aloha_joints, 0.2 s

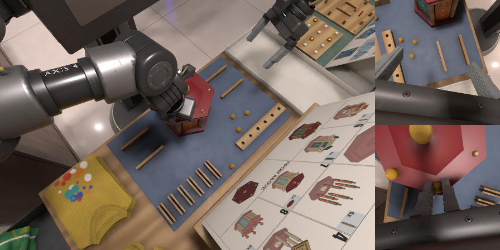R joints 106 15 -106 107 -63 16 64, 462 -51 172, -10 18 -98, 87 50 1, 16. L joints 108 51 -107 102 -62 37 31, 491 251 231, -15 -54 -83, -88 45 -13, 110. Torso joints 729. Base. Camera 666 -185 703, -28 23 -93, 67 74 -1
[1.884, 0.888, -1.861, 1.787, -1.078, 0.649, 0.543, 1.00, 1.843, 0.255, -1.855, 1.859, -1.101, 0.283, 1.115, 0.15, 0.729, 0.000, 0.000, 0.000]

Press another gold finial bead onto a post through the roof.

[1.885, 0.885, -1.863, 1.778, -1.080, 0.654, 0.538, 1.00, 1.824, 0.248, -1.864, 1.852, -1.093, 0.269, 1.110, 0.00, 0.728, 0.000, 0.000, 0.000]
